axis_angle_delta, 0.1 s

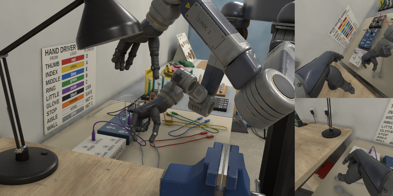R 451 112 120, 13 60 -79, 98 -22 0, 20, tips 15 22 125, 15 70 126, 7 44 74, -10 40 66, -21 39 60. L 480 169 338, 5 2 -100, -59 81 -2, 96, tips 15 12 123, 21 -106 124, 4 -106 125, -13 -107 122, -28 -104 102. Base. Camera 588 975 500, -16 -95 -28, -99 14 6

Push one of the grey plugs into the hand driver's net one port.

right position: -0.6 1.0 -4.3; rotation: -0.05 -0.22 -0.97 2.1; gripper: 1.4; thumb: 0.0 0.3 0.0; index: 0.0 -0.4 0.0; middle: 0.0 0.0 0.0; ring: 0.0 0.0 0.0; little: -0.1 0.0 -0.1
left position: 0.0 0.0 0.0; rotation: -0.13 -0.99 0.10 0.1
